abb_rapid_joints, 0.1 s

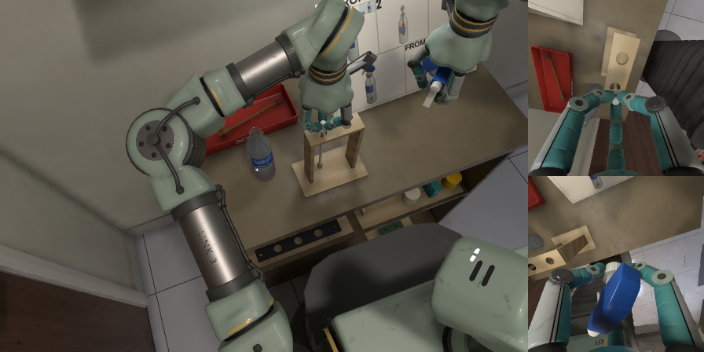R joints 126 44 -99 110 -101 118 -16, 415 -212 289, 0 0 -100, -74 -67 0, 27, tips 0 -25 145, 18 10 146, -17 10 146. L joints 107 13 -83 94 -116 124 -97, 449 -2 247, 0 0 -100, -74 -68 0, 7, tips 0 11 146, 10 -6 147, -10 -6 146. Torso joints 356. Base. Camera 83 176 883, 42 -5 -90, -32 -94 -10
T_ROB_R: MoveAbsJ [126.0,44.3,-99.4,110.2,-100.7,118.4,-16.5], vmax, fine, tool0;
T_ROB_R: g_MoveTo 27.2;
T_ROB_R: Set_thumb [0.0,-24.7,145.1];
T_ROB_R: Set_index [18.1,10.0,145.6];
T_ROB_R: Set_middle [-16.9,9.5,146.1];
T_ROB_L: MoveAbsJ [107.0,12.6,-82.5,93.9,-115.6,123.7,-96.5], vmax, fine, tool0;
T_ROB_L: g_MoveTo 6.6;
T_ROB_L: Set_thumb [0.0,10.7,146.2];
T_ROB_L: Set_index [9.9,-5.7,146.5];
T_ROB_L: Set_middle [-10.3,-5.8,146.2];
Set_torso [356.0];
Set_base [0.0,0.0,0.0];

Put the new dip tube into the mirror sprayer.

T_ROB_R: g_MoveTo 12.3;
T_ROB_R: Set_thumb [1.0,5.8,127.6];
T_ROB_R: Set_index [-12.9,-15.9,118.6];
T_ROB_R: Set_middle [10.1,-8.6,127.1];
T_ROB_L: MoveAbsJ [109.3,12.3,-82.5,92.2,-114.4,124.9,-98.2], vmax, fine, tool0;
T_ROB_L: g_MoveTo 0.0;
T_ROB_L: Set_thumb [0.0,-0.5,140.5];
T_ROB_L: Set_index [-3.3,3.0,138.5];
T_ROB_L: Set_middle [2.3,1.8,138.2];
Set_base [0.1,0.1,0.0];
